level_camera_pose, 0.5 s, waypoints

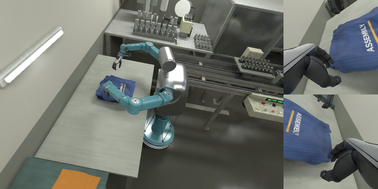R -128 1052 1336, 0 100 0, -68 0 -73, 41, tips 15 19 124, 21 75 125, 4 75 125. L -181 1052 958, 0 100 1, 45 0 -89, 41, tips 15 -19 124, 21 -75 125, 4 -75 125. Base. Camera 1219, 9 73 68, 99 -13 0
R468763584500600500432500427041t500500500i500500500m500500500 L455763490500600501545500411041t500500500i500500500m500500500 B500500500

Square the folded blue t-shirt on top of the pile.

R455768571500600500468500405071t500485500i500515500m500515500 L446771499501600500504500400044t500501500i500498500m500498500
